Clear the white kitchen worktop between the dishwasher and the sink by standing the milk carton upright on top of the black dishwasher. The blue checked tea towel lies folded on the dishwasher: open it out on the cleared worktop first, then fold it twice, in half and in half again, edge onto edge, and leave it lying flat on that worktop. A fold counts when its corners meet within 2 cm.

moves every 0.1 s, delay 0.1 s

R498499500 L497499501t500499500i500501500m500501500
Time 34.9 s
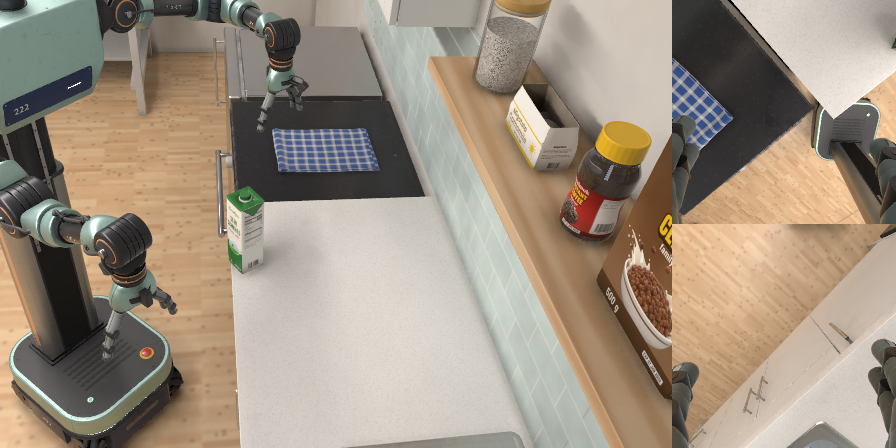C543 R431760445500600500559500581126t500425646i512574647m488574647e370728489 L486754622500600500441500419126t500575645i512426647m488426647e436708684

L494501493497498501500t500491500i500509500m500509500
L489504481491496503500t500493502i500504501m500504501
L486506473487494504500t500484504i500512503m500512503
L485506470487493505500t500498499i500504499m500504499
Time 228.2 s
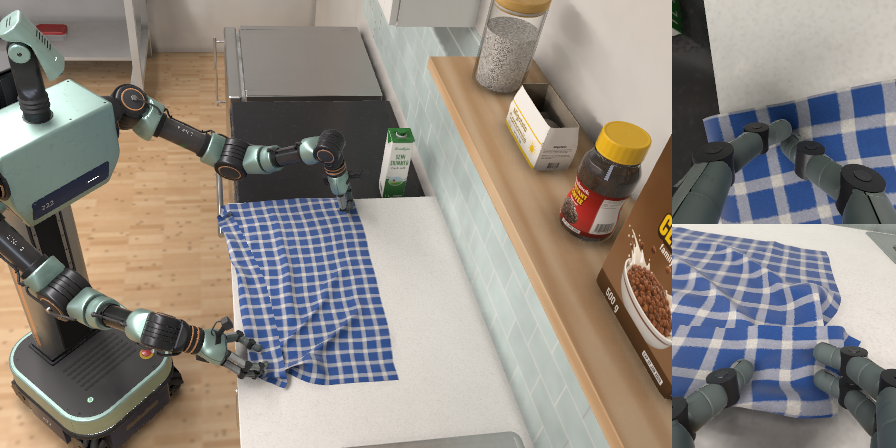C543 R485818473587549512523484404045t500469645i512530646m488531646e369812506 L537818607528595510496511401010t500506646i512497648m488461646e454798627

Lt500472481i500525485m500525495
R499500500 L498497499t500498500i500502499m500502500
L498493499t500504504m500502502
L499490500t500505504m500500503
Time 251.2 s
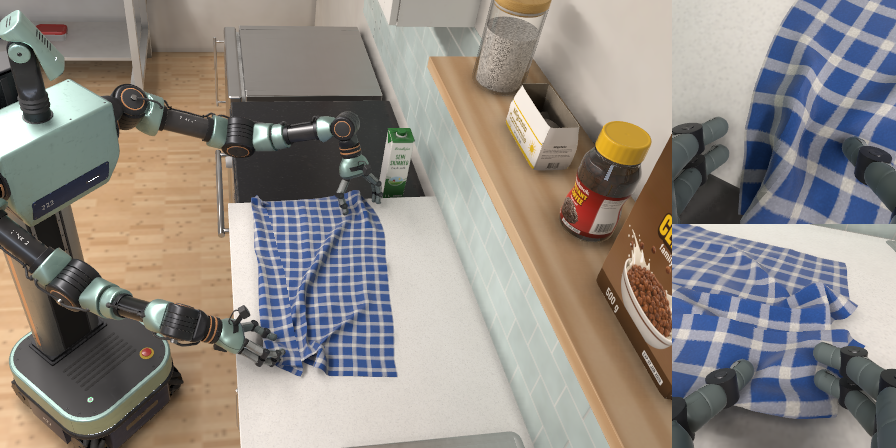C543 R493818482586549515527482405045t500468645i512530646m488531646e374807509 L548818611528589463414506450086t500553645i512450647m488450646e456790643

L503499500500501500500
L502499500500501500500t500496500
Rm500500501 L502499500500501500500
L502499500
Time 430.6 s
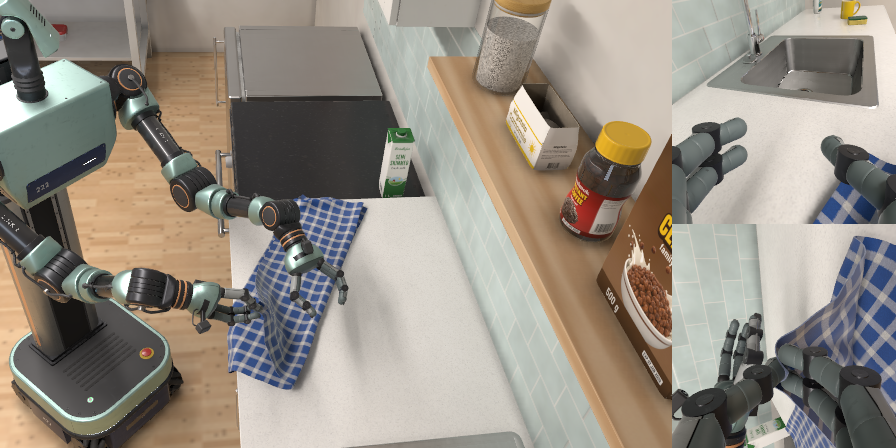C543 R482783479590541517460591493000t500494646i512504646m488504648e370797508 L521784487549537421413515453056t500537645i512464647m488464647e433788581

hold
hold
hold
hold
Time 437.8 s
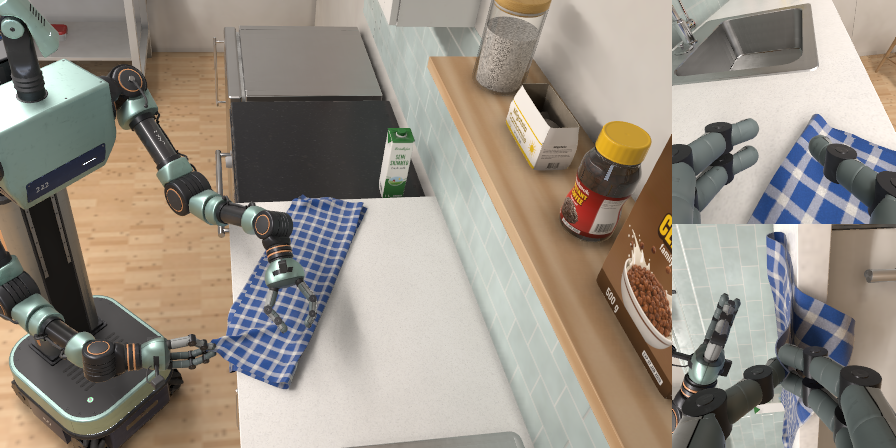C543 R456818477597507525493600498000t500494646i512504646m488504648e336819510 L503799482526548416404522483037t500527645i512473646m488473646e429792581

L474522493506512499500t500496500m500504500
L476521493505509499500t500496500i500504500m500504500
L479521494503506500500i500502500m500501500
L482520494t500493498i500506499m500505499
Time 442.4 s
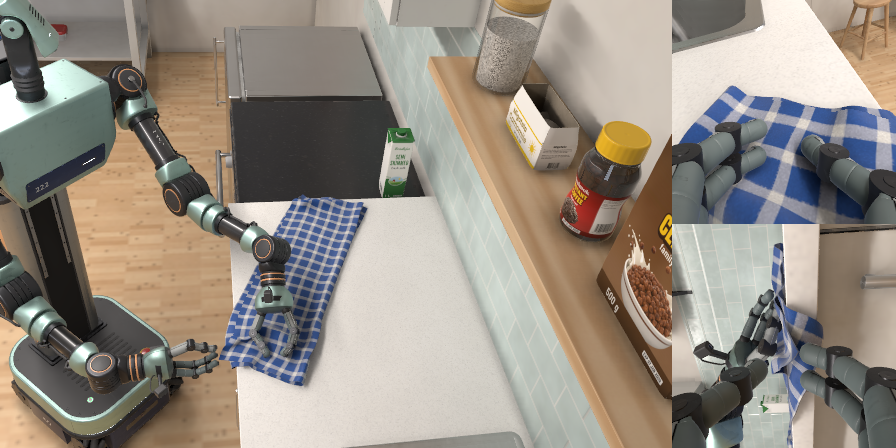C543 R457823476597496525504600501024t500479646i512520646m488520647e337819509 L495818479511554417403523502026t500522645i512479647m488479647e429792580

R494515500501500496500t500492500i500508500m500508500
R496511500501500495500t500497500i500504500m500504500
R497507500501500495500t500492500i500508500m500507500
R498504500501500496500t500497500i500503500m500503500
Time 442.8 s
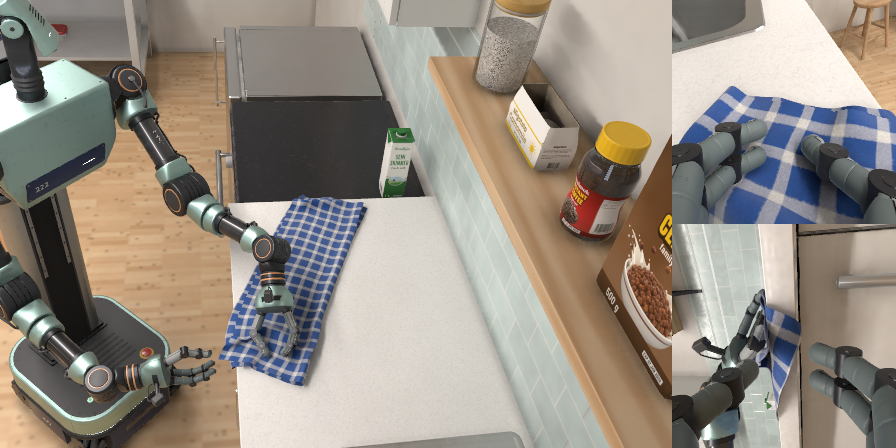C543 R455829476596489525511599503038t500472646i512527647m488527647e337819509 L495818479511554417403523502026t500522645i512479647m488479647e429792580

R498501500501500496500t500493500i500507500m500507500
R498499500501500496500m500505500 Lt500501501
Ri500504500
hold
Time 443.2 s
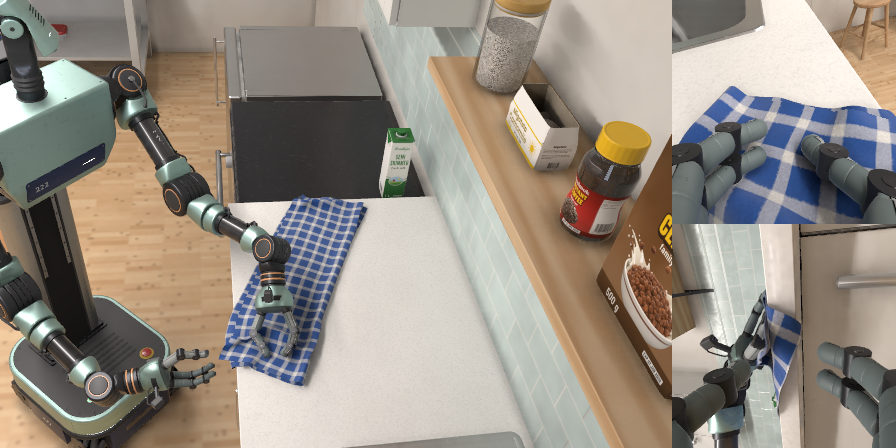C543 R454830476595483525516599504051t500465646i512534647m488533647e338818508 L495818479511554417403523502026t500522645i512479647m488479647e429792580

hold
hold
Lt500502500
hold
R500500501
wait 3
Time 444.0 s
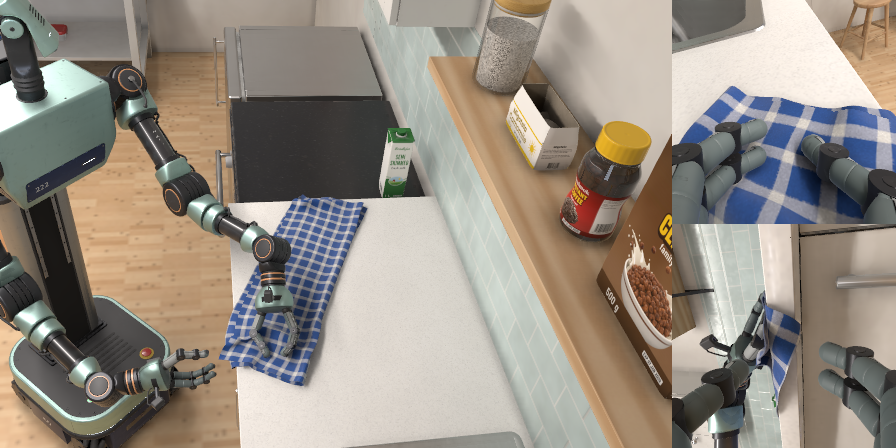C543 R454830476595483525516599504053t500465646i512534647m488534647e338818508 L495818479511554417403523502026t500522645i512479647m488479647e429792580

R500497501t500501500i500499500m500499500
R500494501i500499500
R500491502t500505499i500496499m500496499
R501488502t500504500i500497500m500497500
R503487502t500504500m500497500
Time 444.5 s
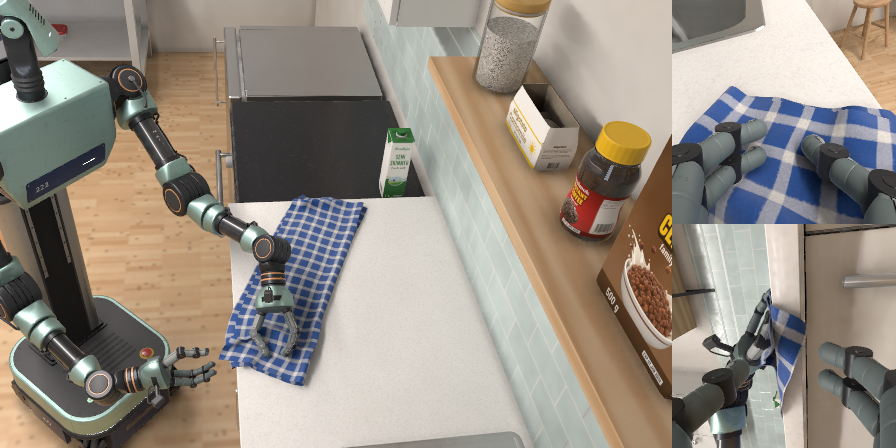C543 R455828476595483525516599504050t500466645i512533646m488533646e337818509 L495818479511554417403523502026t500522645i512479647m488479647e429792580

R504488502t500508498i500494499m500493499
R506491502t500501500i500499500m500499500 Lt500501501
R509492502t500505499i500496499m500496499
R510494502t500501501i500498501m500498501
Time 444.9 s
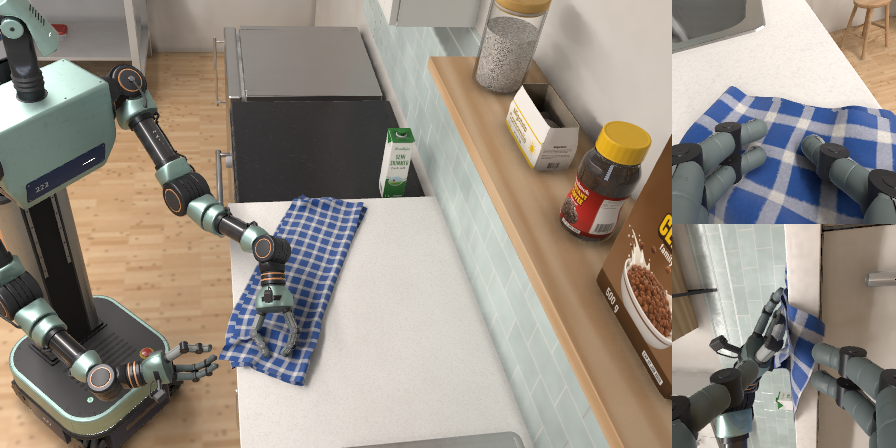C543 R457823476595483525516599504038t500473644i512529646m488528646e338818509 L495818479511554417403523502026t500522645i512479647m488479647e429792580

R510495503t500502500i500499500m500499500 Lt500502501
R508496502t500507498i500495499m500494499
R507497502t500503500i500496500m500496500
R506497502t500502501
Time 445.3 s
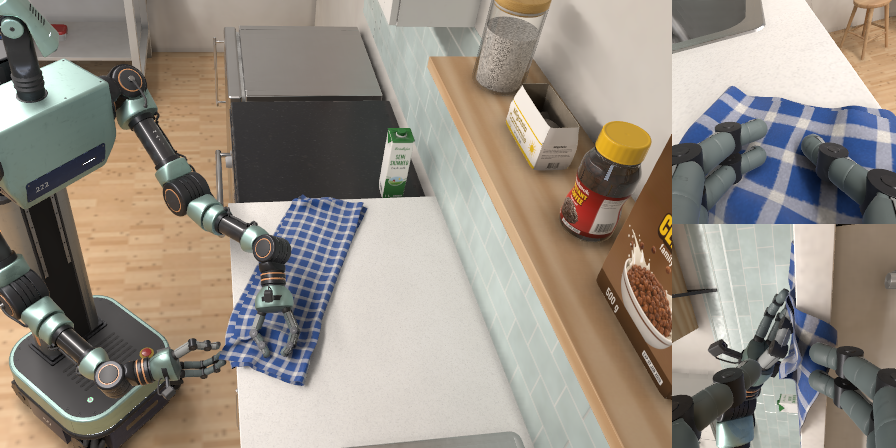C543 R461821477595483525516599504034t500475644i512527646m488526646e342817509 L495818479511554417403523502026t500522646i512479647m488479647e429792580

R505497501t500497502i500501501m500502501
R504497501t500503500i500498500m500497500
R502498501t500503500i500498500m500497500
R501499501t500505500i500496500m500496500 Lt500502500
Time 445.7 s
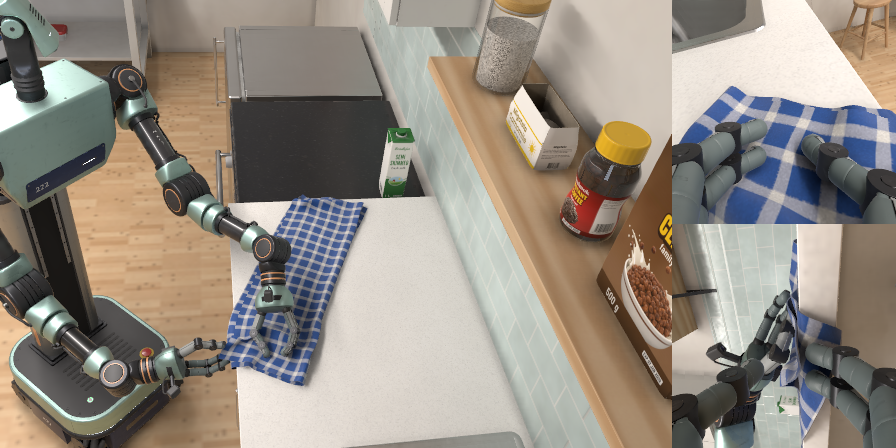C543 R464821478595483525516599504030t500476645i512524646m488524646e344816509 L495818479511554417403523502026t500522646i512479647m488479647e429792580

R500501500t500504500i500496500m500496500
R500502500t500504500i500496500m500496500
R500502501t500504500i500496500m500496500
R500502501t500504500i500496500m500496500
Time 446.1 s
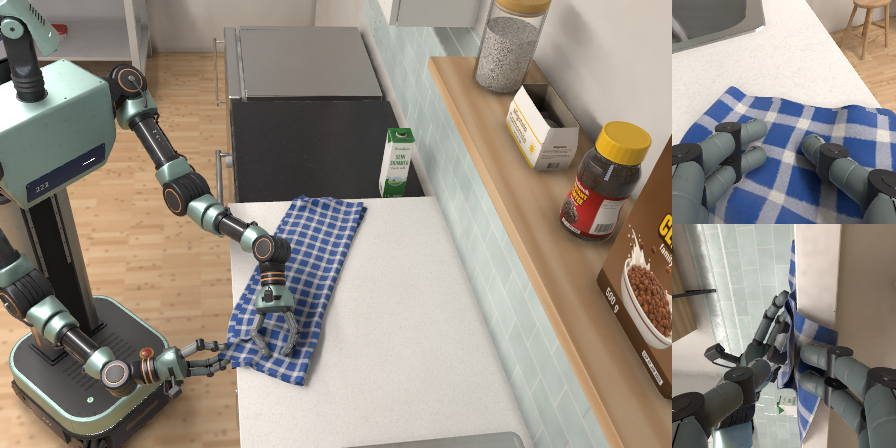C543 R464821477595483525516599504020t500482645i512520646m488519646e345815509 L495818479511554417403523502026t500522645i512479647m488479647e429792580

R500502501t500504500i500496500m500496500
R499502501t500504500i500496500m500496500
R499501501t500504500i500496500m500496500
R500501501t500504500i500496500m500496500
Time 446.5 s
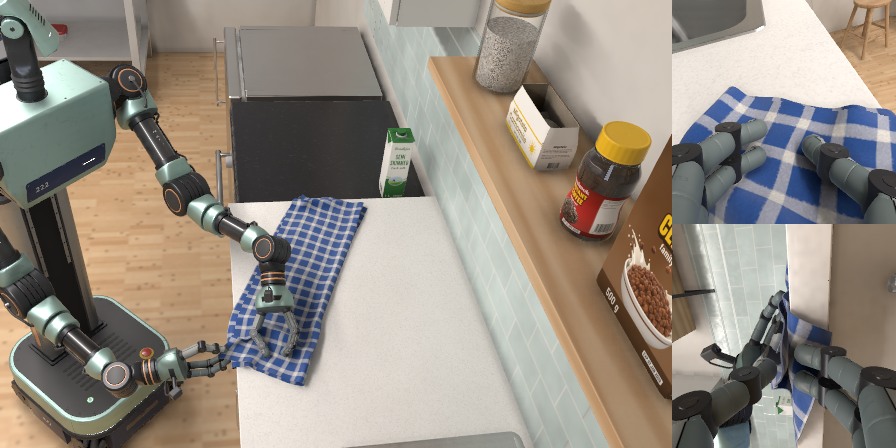C543 R464822478595483525516599504011t500487645i512515646m488514646e345815509 L495818479511554417403523502026t500522645i512479647m488479647e429792580

R500501500t500504500i500496500m500496500
Rt500504500i500496500m500496500 Lt500501501
Rt500504500i500496500m500496500
Rt500504500i500496500m500496500
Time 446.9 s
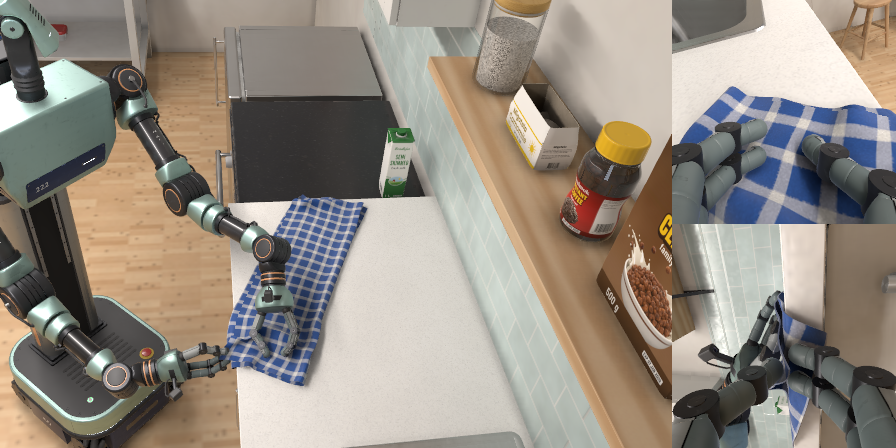C543 R464823478595483525516599504002t500491645i512511646m488510646e345815509 L495818479511554417403523502026t500522645i512479647m488479647e429792580

Rt500504500i500496500m500495500 Lt500501500
Rt500505500i500496500m500495500
Rt500505500i500495500m500494500
Rt500502499i500494500m500493499
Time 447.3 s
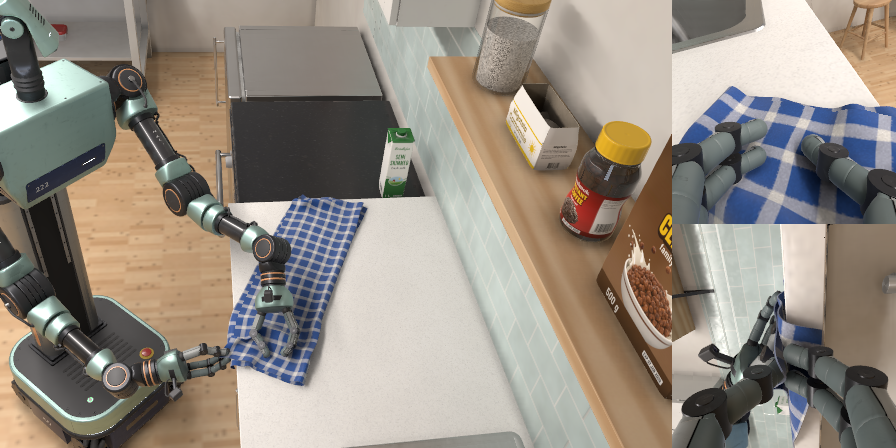C543 R464823478595483525516599504000t500494646i512508647m488507648e345815508 L495818479511554417403523502026t500522645i512479647m488479647e429792580

Ri500493499
Rt500506497i500496498m500495497
Rt500512495i500493496m500492496
Rt500519492i500489494m500487494 L499499501
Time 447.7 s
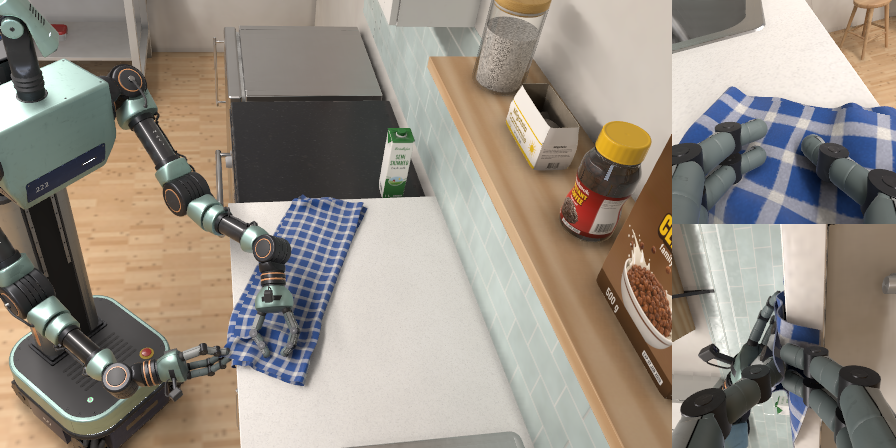C543 R464823478595483525516599504000t500493647i512506648m488505648e345815508 L495818479511554417403523502026t500522645i512479647m488479647e429792580

R500498501t500522489i500485493m500484492 L499497501
R499496501 L499495501
R499495501i500485493 L499492501
R499496501 L499490501
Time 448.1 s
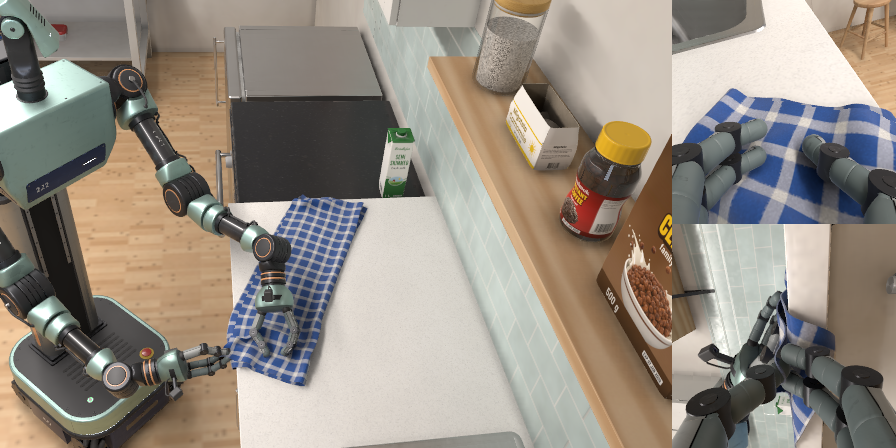C543 R465822478595483525516599504000t500496646i512506647m488505647e345815509 L495817479511555417403523502027t500523646i512479647m488479647e429792580

R499495500 L499490501t500499500
R498495498 L500491501
R498495497 L499493501
R498495497 L499494501
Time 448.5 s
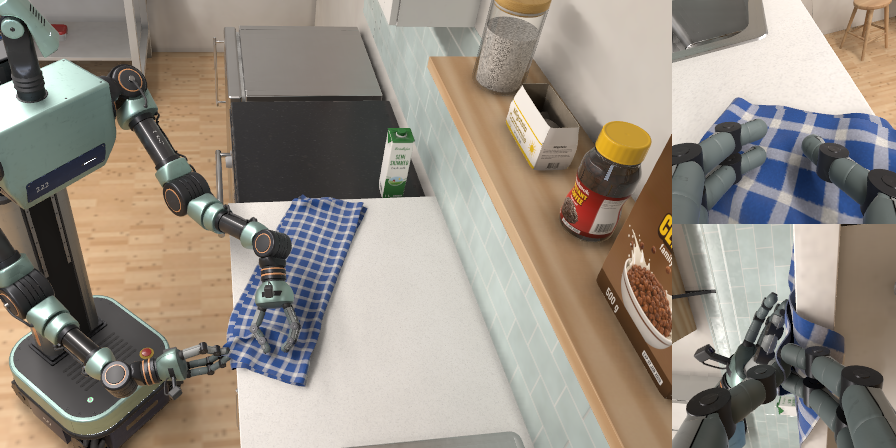C543 R464821477595483525516599504000t500496646i512506647m488504647e345815508 L495814479511554417403523502026t500522646i512479647m488479647e429792580

R498497498 L499495501
R498499498 L499495501
R499501498
R499502498
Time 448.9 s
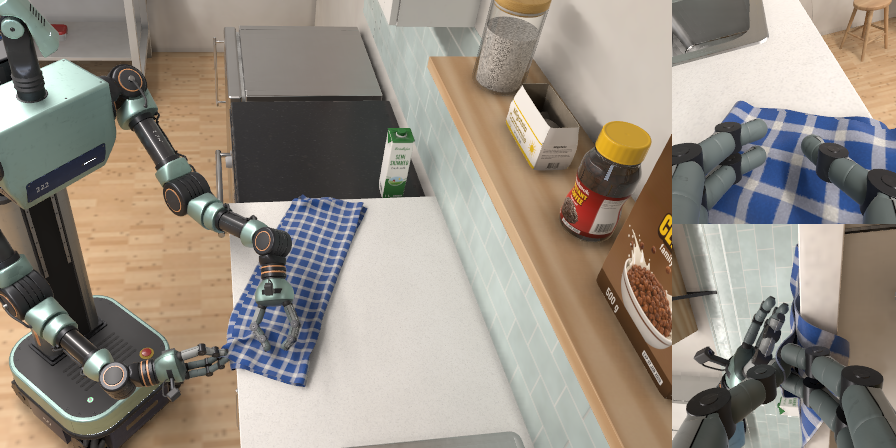C543 R464821475595483525516599504000t500496646i512506647m488504647e345815508 L495812479511555417403523502026t500522646i512479647m488479647e429791580

R498502498
R498501499
R499500500
hold
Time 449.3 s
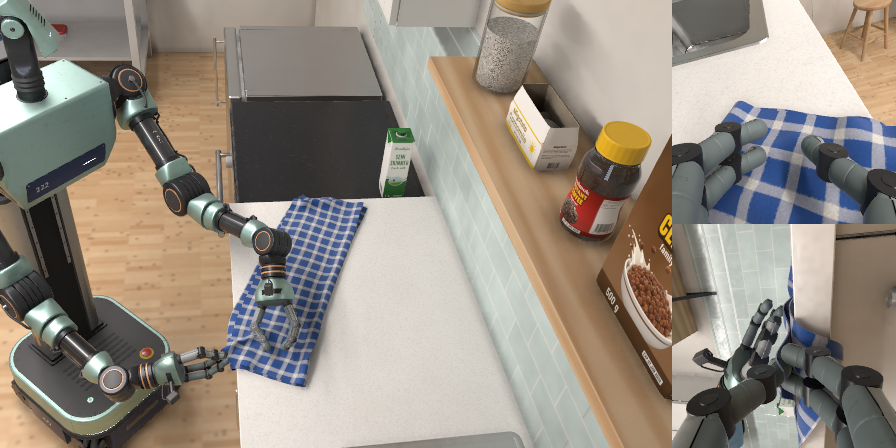C543 R464822474595483525516599504000t500496646i512506647m488504647e345815507 L495812479511555417403523502026t500522646i512479647m488479647e429792580

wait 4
R499498500
R498496499
R498493498
R498493497
R498496496
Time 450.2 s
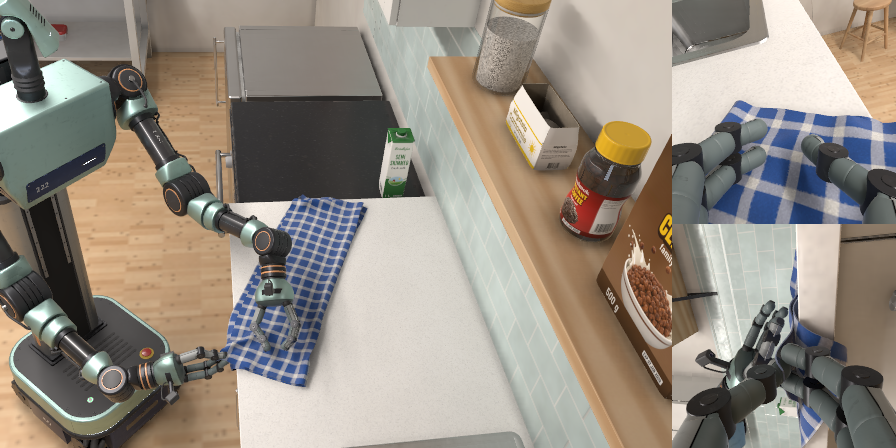C543 R463821474595483525516599504000t500496646i512506647m488504647e345815506 L495812479511555417403523502026t500522646i512479647m488479647e429792580

R498499497
R498501498
R498503498
R499503499
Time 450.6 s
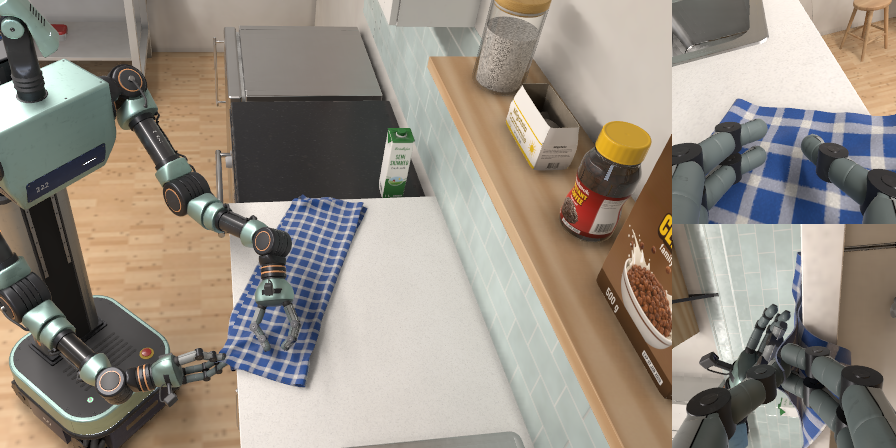C543 R463820472595483525516599504000t500496646i512506647m488504647e344814505 L495812479511555417403523502026t500522646i512479647m488479647e429792580

R499502499
hold
hold
hold
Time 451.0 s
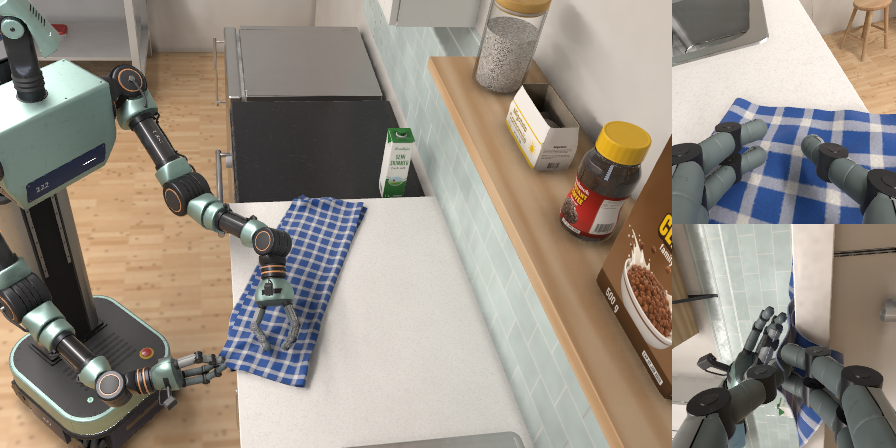C543 R463822471595483525516599504000t500496646i512506647m488504647e345814504 L495812479511554417403523502026t500522646i512479647m488479647e429792580

hold
hold
R499498501
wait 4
L495499500500501500500
L490500500
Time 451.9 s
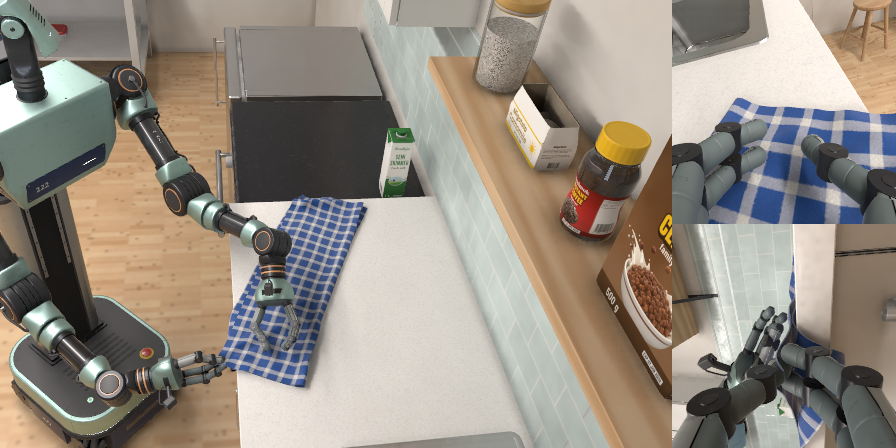C543 R463822471595483525516599504000t500496646i512506647m488504647e345814504 L495812479511555417403523502026t500522646i512479647m488479647e429792580

L483501500500502500500
L478501500500504500500
L478502500500504500500
L480504500500503500500
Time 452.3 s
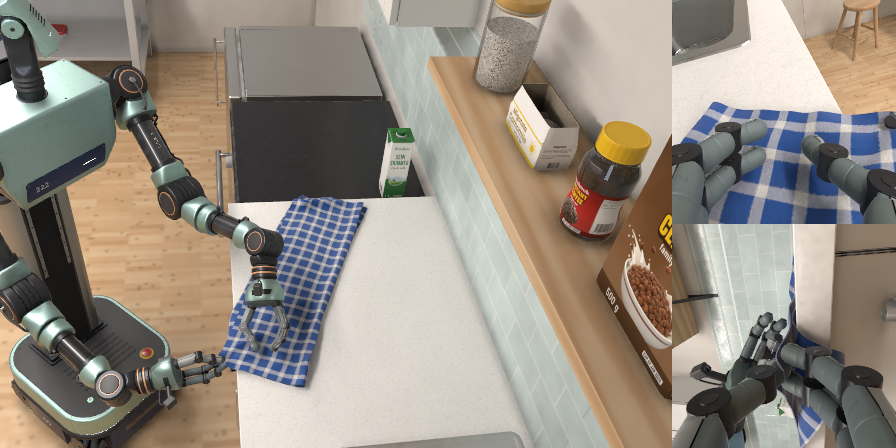C543 R463821471595483525516599504000t500496646i512506647m488504647e345814504 L487813478507555417403523507026t500522646i512479647m488479647e425795580

L486506500500502500500
L492507500
L496507500
L499507501
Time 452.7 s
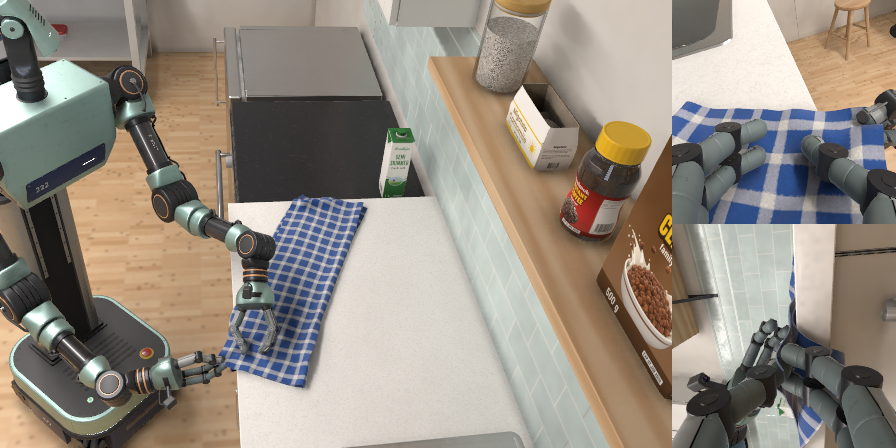C543 R463822471595483525516599504000t500496646i512506647m488504647e345814504 L482816478505555416403523509026t500522646i512479647m488479647e421798580

L499505501
L499503501
L499501501
hold
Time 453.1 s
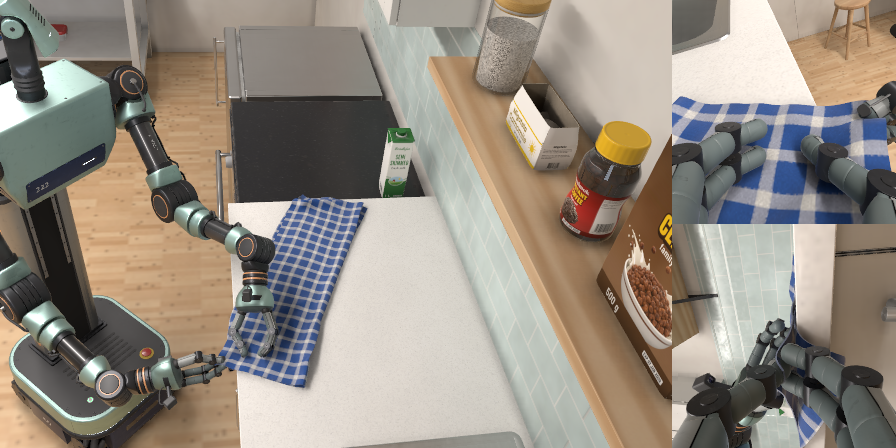C543 R463821471595483525516599504000t500496646i512506647m488504647e345814504 L482818478505554416403523509025t500521645i512479647m488479647e420799580

Lt500501500
hold
hold
Lt500502500
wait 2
Lt500502501
Rt500517490i500486493m500486493
R499498501t500508495i500493496m500493496
R499497500t500497498i500500498m500502498
Rt500489499i500508499m500509499
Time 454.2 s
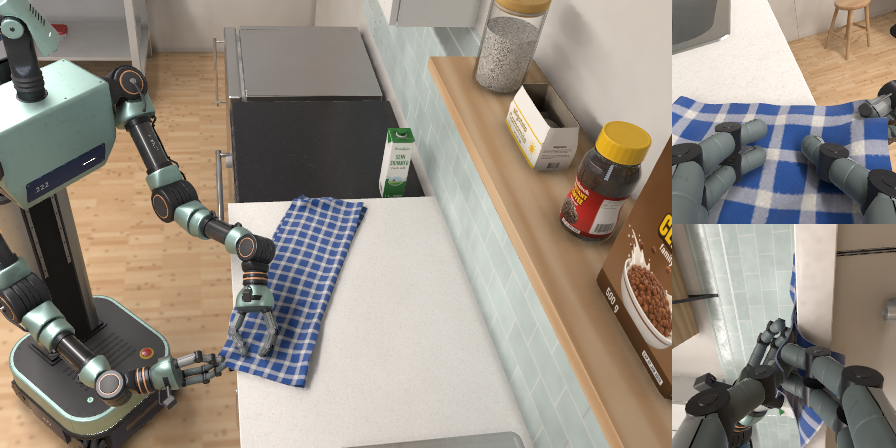C543 R462821471595483525516599504000t500496646i512506647m488505647e345814504 L482818478505554416403523509026t500522645i512479647m488479647e421799580

R499498501t500488500i500509500m500510500
Rt500490500m500509500
R499499501t500496500i500503500m500504500
Rt500500501m500501500
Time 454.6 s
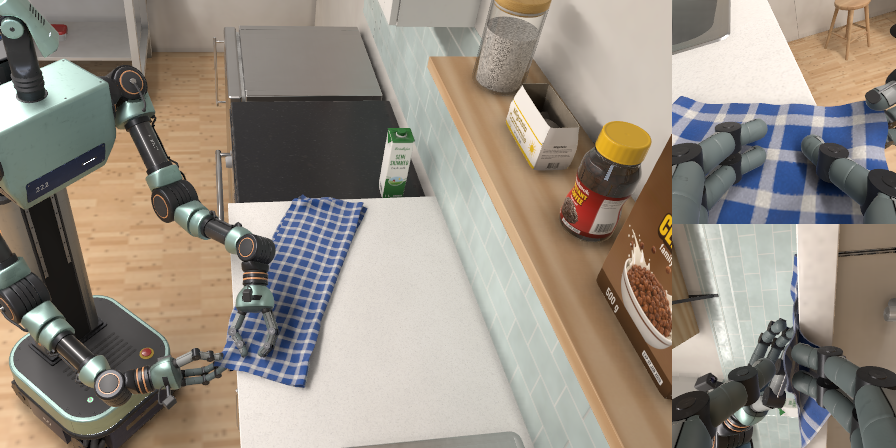C543 R462821471595483525516599504013t500484645i512514647m488514646e345814504 L482818478505554416403523509026t500522645i512479647m488479647e421799580

Rt500498500i500502500m500502500
R499498501t500498500 Lt500502501
Rt500495500i500505500m500505500
R498498500
hold
